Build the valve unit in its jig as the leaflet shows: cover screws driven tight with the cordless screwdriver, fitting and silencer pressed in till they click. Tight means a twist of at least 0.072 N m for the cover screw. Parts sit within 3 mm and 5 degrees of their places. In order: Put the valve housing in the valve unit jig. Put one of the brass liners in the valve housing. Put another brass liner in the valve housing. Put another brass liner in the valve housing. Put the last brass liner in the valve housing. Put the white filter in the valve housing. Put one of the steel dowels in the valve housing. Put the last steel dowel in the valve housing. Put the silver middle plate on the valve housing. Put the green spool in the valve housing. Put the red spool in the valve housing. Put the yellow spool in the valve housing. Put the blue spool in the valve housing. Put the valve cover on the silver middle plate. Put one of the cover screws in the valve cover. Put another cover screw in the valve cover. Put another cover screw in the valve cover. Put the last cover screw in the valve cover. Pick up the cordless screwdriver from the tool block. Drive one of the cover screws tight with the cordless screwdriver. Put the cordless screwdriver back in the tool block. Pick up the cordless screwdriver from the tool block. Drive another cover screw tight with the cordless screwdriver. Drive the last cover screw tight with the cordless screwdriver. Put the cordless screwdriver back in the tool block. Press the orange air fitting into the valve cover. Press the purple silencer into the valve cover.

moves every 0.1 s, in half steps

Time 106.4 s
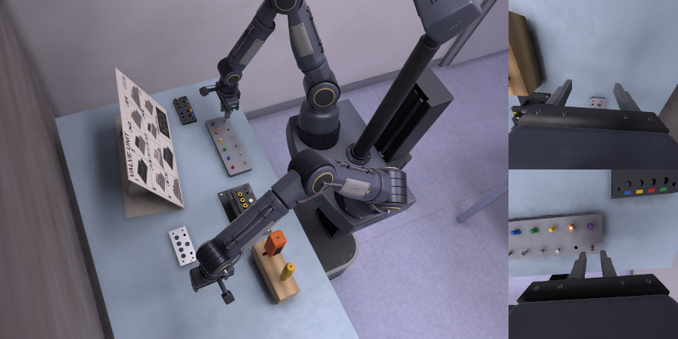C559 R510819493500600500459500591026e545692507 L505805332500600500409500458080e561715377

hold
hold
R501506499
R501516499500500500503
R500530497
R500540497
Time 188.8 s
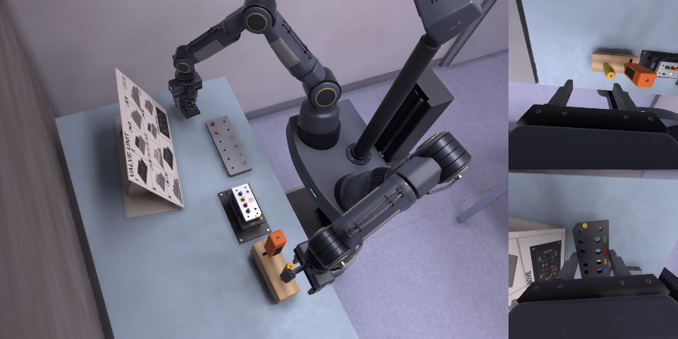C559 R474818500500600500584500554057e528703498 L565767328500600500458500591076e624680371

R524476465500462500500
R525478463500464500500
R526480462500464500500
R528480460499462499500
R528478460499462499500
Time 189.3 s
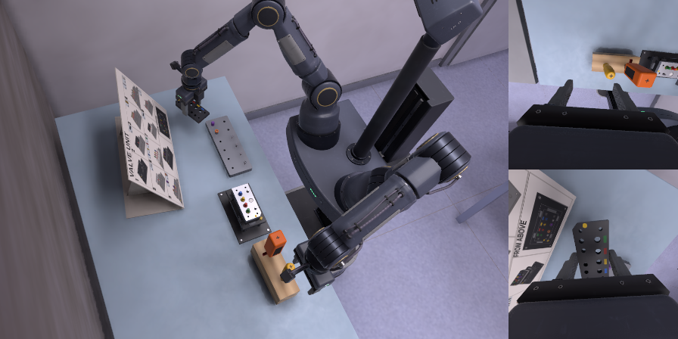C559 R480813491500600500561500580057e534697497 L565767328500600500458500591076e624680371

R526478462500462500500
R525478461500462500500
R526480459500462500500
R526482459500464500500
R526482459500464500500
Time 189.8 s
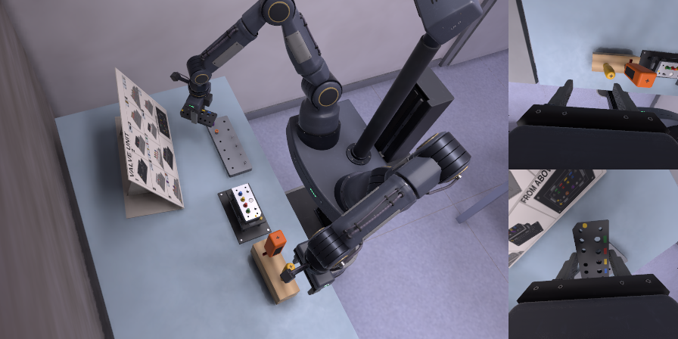C559 R487808480500600500530500596057e539693497 L565767328500600500458500591076e624680371

R526484462500464500500
R525486463500462500500
R525488463500462500500
R525488463500464500500
R524488462500462500500
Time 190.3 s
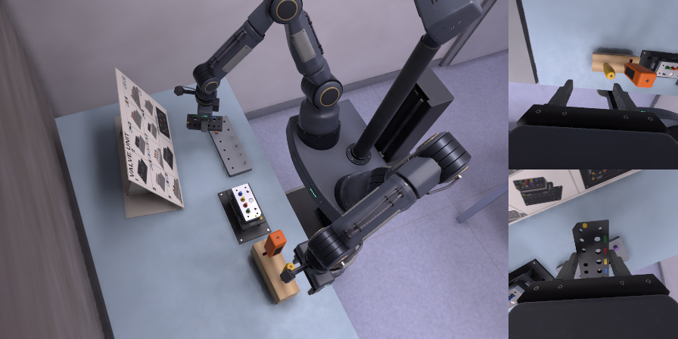C559 R493805470500600500496500600057e542691496 L565767328500600500458500591076e624680371

R522490461500462500500
R524492462499464499500
R526492462500464500500
R525492463500464500500
R525494461500462500500
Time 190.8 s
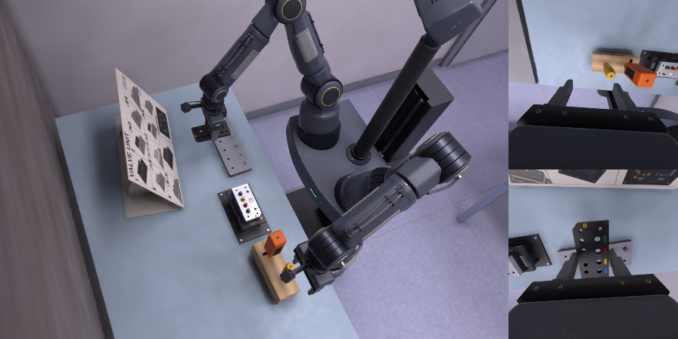C559 R499803460500600500462500593057e544690494 L565767328500600500458500591076e624680371

R524496462500462500500
R525496463500464500500
R526494462500462500500
R528494460500462500500
R526496462499464499500
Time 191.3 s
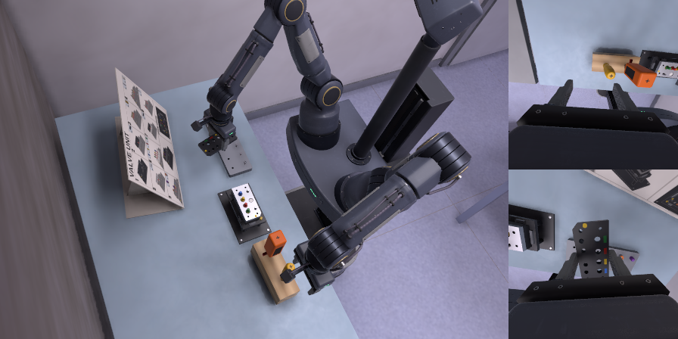C559 R505802449500600500432500574057e543689492 L565767328500600500458500591076e624680371

R525496461499464499500
R524494462500462500500
R522494461499462501500
R524494459499462501500
R526496459500462500500
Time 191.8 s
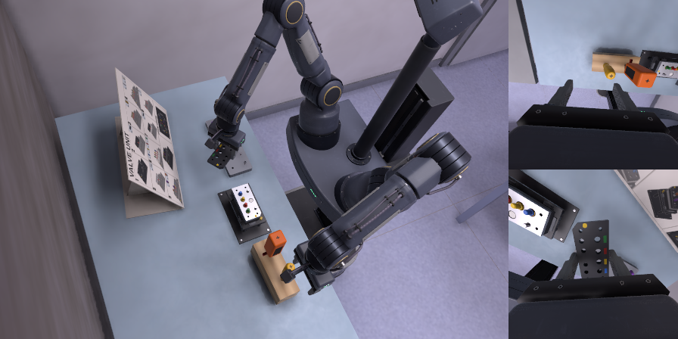C559 R511801438500600500411500546057e542690488 L565767328500600500458500591076e624680371

R528496458500462500500
R529498450500464500500
R530498446500464500500
R533496440500462500500
R531496442500462500500
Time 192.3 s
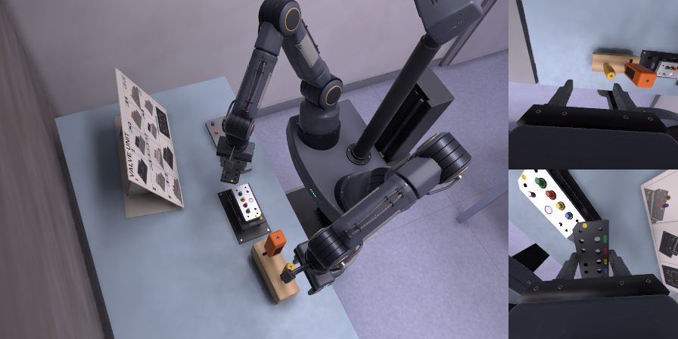C559 R519800425500600500401500513057e540692481 L565767328500600500458500591076e624680371

R533498443500464500500
R534498439497464500500
R532498438497464500500e483518463
R534498439500462500500
R530500443500464500500
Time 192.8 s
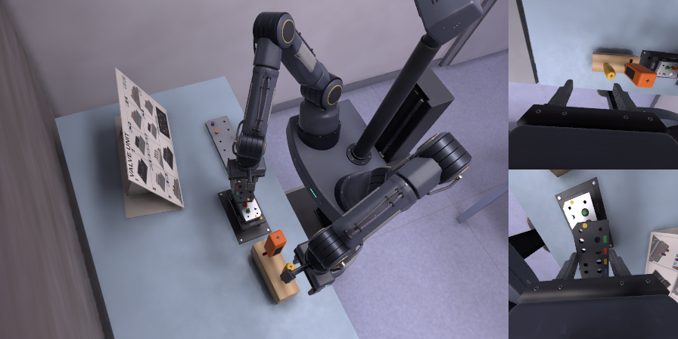C559 R527800408500600500402500479057e536695471 L565767328500600500458500591076e624680371

R526508453499468501500
R520516466500476500500
R512518481500484500500
R505518494499492499500
R501510501
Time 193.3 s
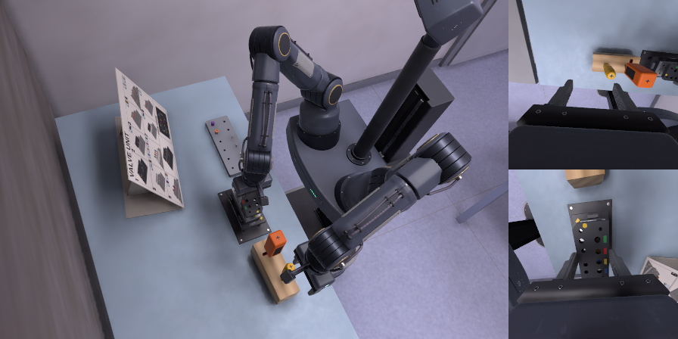C559 R531804400500600500408500460057e534699463 L565767328500600500458500591076e624680371

hold
hold
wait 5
R502500504
hold
R502502504
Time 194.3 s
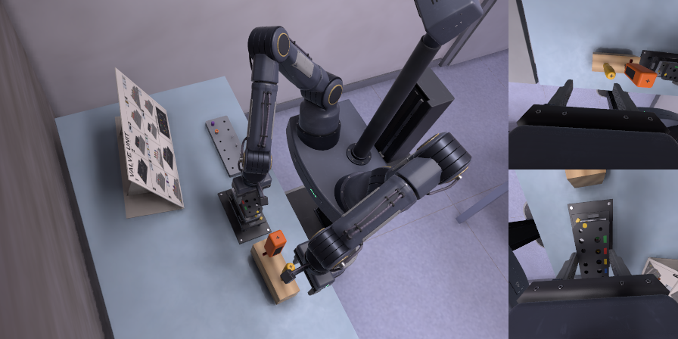C559 R531805400501600500408500460057e533699463 L565767328500600500458500591076e624680371

hold
R501502501
R501502501
R500502503
R502502504
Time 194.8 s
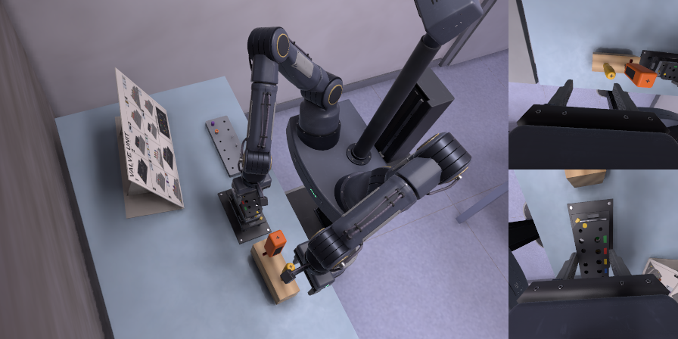C559 R531806400501600500408500460057e533700463 L565767328500600500458500591076e624680371

hold
hold
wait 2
R501500501
R500502500
R500502500
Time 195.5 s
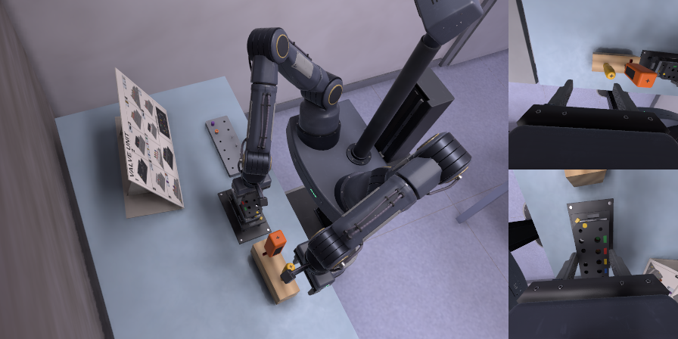C559 R531807400501600500408500460057e533700463 L565767328500600500458500591076e624680371

R501502501
R500502503
R500502503
R501502501
R501502501
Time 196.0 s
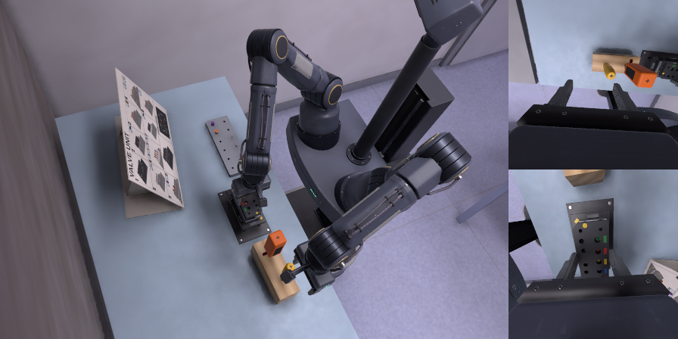C559 R531808400501600500408500460057e533701462 L565767328500600500458500591076e624680371

R501502501
R503502503
R502502504
R500502503
R500504503
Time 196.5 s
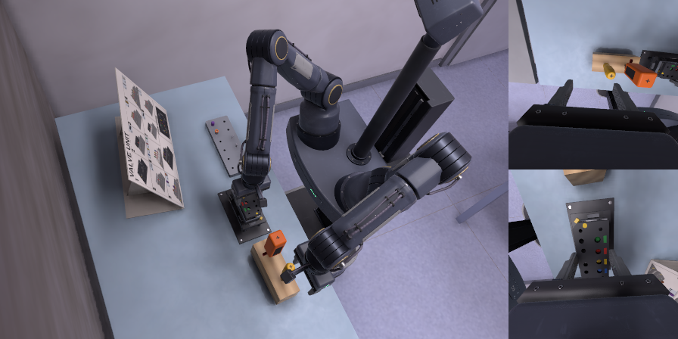C559 R531809401501600500408500460057e532701462 L565767328500600500458500591076e624680371

R501504501
hold
R501502501
R501502501
R501504501
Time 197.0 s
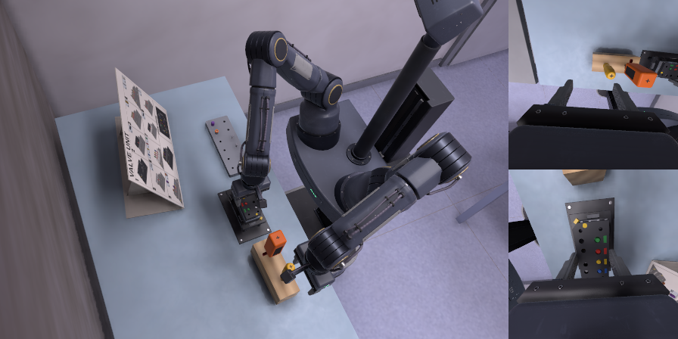C559 R531810400501600500408500460057e532701461 L565767328500600500458500591076e624680371

hold
R503504503
R503504503
R501504501
hold
